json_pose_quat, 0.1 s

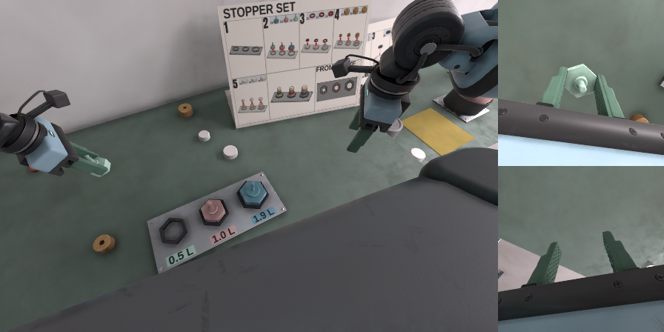R 377 -349 119, 0 0 -100, 78 -63 0, 60. L 536 223 74, 13 -28 -95, -92 -40 -1, 39. Base. Camera 176 -24 456, 51 -18 -84, -34 -94 0
{"right": {"position": [0.377, -0.349, 0.119], "rotation": [0.002, -0.902, -0.431, -0.001], "gripper": 0.060}, "left": {"position": [0.536, 0.223, 0.074], "rotation": [0.084, 0.825, -0.542, 0.134], "gripper": 0.039}, "base": [0.000, 0.000, 0.000]}

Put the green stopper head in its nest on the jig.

{"left": {"position": [0.499, 0.195, 0.073], "rotation": [0.098, 0.780, -0.605, 0.128], "gripper": 0.030}}
